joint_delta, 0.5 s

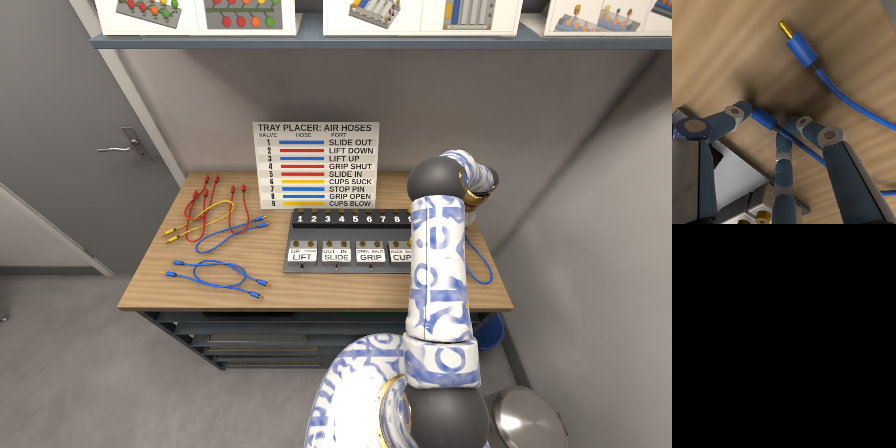R joints -1 59 -43 82 51 55 107, 579 -220 18, 10 3 -99, -95 -29 -10, 28, tips 0 -47 148, 8 4 147, -8 5 147. Torso joints 593. Base. Head 0 50. Camera 18 152 733, 64 0 -77, 0 -100 0

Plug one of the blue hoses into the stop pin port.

R664402676654717388111499t500499499i500500500m501500500 B500500500
